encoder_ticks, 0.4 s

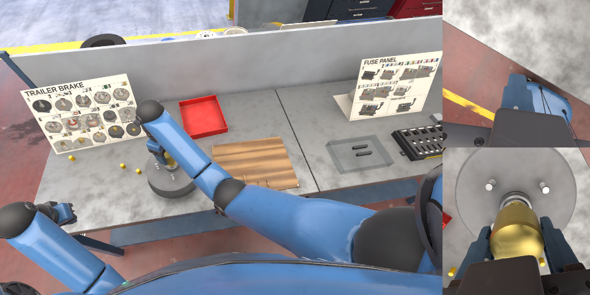R joints -37 36 77 0 -112 157, 520 114 191, 0 0 -100, -86 50 0, 59. L joints 43 -6 130 7 -109 -20, 346 429 167, 26 9 -96, 34 -94 0, 0. Torso joints 808. Base. Camera 99 -12 850, 53 -9 -84, -17 -99 0
1628,2453,2920,2046,772,3836,59,2535,1977,3525,2123,813,1821,0,808,0,0,2048

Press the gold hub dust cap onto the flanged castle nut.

1628,2435,2885,2046,825,3835,44,2535,1977,3524,2123,813,1821,0,808,0,0,2048
